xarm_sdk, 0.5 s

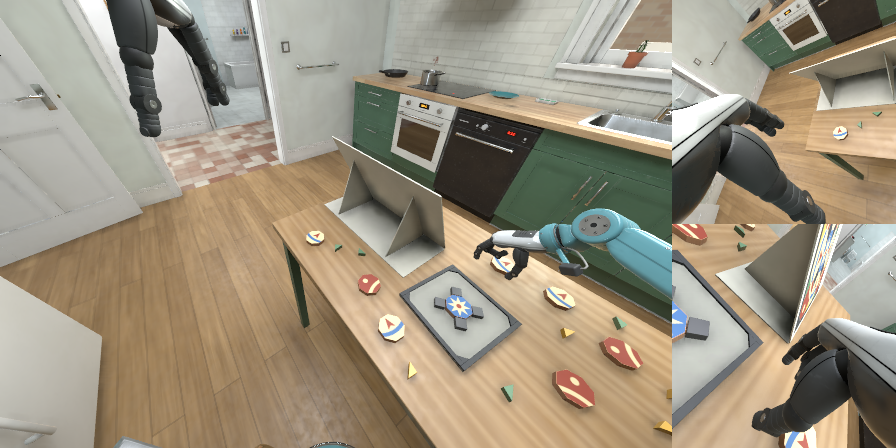R 597 -324 63, -1 0 -100, 68 74 0, 45, tips 15 6 124, 15 88 126, 6 44 73. L 401 236 469, 0 0 -100, -100 0 0, 96, tips 15 12 123, 21 -106 124, 4 -106 125. Base. Camera 154 16 540, 73 14 -67, 19 -98 0
right.set_servo_cartesian([597.2, -323.6, 63.3, -179.8, -0.6, 137.4])
right.set_gripper_position(397)
right.move_thumb(15.1, 6.1, 124.3)
right.move_index(15.2, 88.1, 125.7)
right.move_middle(6.1, 43.8, 73.4)
left.set_servo_cartesian([400.6, 235.5, 468.5, -179.9, 0.1, -90.0])
left.set_gripper_position(850)
left.move_thumb(15.2, 12.0, 123.1)
left.move_index(21.2, -105.7, 124.2)
left.move_middle(4.1, -106.2, 125.3)
base.move(0.0, 0.0, 0.0)

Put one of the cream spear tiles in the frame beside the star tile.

right.set_servo_cartesian([652.3, -391.1, 47.5, -180.1, -0.1, 109.3])
right.set_gripper_position(403)
right.move_thumb(15.6, 5.4, 124.2)
right.move_index(15.2, 88.4, 125.6)
right.move_middle(6.0, 43.6, 74.1)
left.set_servo_cartesian([400.7, 235.6, 468.5, -179.9, 0.1, -90.0])
base.move(0.0, -0.1, 0.0)
